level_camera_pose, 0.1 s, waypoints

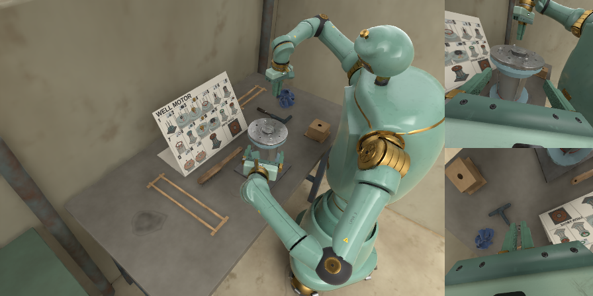R 228 725 1075, 0 100 1, -83 1 -56, 9. L 146 753 738, 27 14 95, 96 0 -27, 108. Base. Camera 952, -1 70 71, 100 1 0
R557681519500600501417501444009 L537688434527514595596500473108 B500500500

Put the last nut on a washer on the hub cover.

R559677508500600501432501427008 L536688434527515595596501473108
